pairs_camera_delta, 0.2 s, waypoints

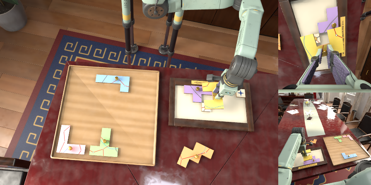R 336 5 1008, 0 36 93, 23 -91 35, 14. Base. Camera 1050, 0 -36 -93

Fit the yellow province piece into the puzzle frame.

position x=+78 y=+9 z=+23 rotation rx=+0.0 ry=+0.6 rz=+0.8 grip=-6 | base forward=+0 left=+0 turn_left=+0.0
